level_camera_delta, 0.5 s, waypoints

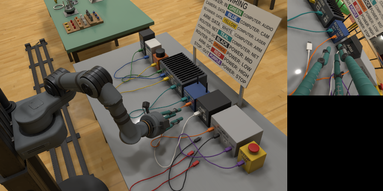R 44 889 826, 64 42 65, 29 -91 30, 31. Base. Camera 963, -8 67 74, 99 12 0

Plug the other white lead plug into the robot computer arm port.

R422527481500437500500 B500500500
